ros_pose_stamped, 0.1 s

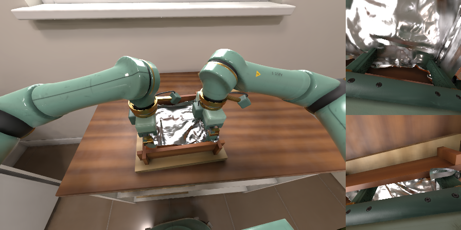R 453 -154 34, 0 0 -100, -100 3 0, 110. L 460 22 33, 0 0 -100, -100 3 0, 110. Base. Head -10 50. Camera 245 -13 374, 63 -11 -77, -17 -99 0
right_pose: {position: {x: 0.4533, y: -0.1542, z: 0.0337}, orientation: {x: -0.696, y: 0.718, z: 0.001, w: 0.002}}
right_gripper: {position: 0.1099}
left_pose: {position: {x: 0.4602, y: 0.0223, z: 0.0332}, orientation: {x: 0.696, y: -0.718, z: 0.001, w: 0.002}}
left_gripper: {position: 0.1099}
base: {forward: 0.0000, left: 0.0000, turn_left: 0.000}
head: {pan: -0.173, tilt: 0.873}

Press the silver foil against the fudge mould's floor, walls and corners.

right_pose: {position: {x: 0.4532, y: -0.1559, z: 0.0317}, orientation: {x: -0.695, y: 0.719, z: 0.001, w: -0.001}}
right_gripper: {position: 0.1100}
left_pose: {position: {x: 0.4609, y: 0.0228, z: 0.0308}, orientation: {x: 0.695, y: -0.719, z: 0.000, w: 0.000}}
left_gripper: {position: 0.1100}
base: {forward: 0.0000, left: 0.0001, turn_left: 0.000}
head: {pan: -0.170, tilt: 0.873}
